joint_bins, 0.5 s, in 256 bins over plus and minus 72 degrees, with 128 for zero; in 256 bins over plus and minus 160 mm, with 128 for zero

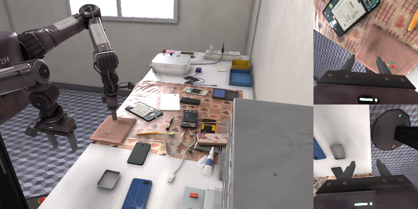R joints 109 28 -101 126 -69 11 100, 341 -21 136, 0 16 -99, -100 0 0, 64. L joints 125 58 -141 123 -77 1 -9, 358 337 62, -8 22 -97, 40 -89 -24, 64. Torso joints 644. Camera 831 -590 670, -24 84 -49, 96 27 -1

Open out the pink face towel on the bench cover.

122 103 129 114 129 123 138 149 132 146 128 128 125 132 145 149 128
